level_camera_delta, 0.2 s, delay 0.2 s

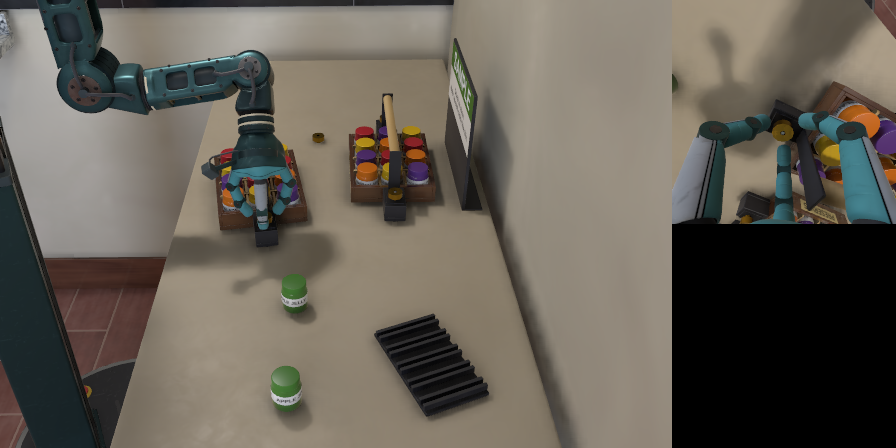R -135 729 1040, 0 100 0, -11 0 99, 41, tips 0 -27 152, 25 15 152, -26 15 152. Base. Camera 1632, 0 59 81, 100 1 0

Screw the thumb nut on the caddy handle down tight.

R502500502499492499501t500498501i500500500m500500500 B500500500
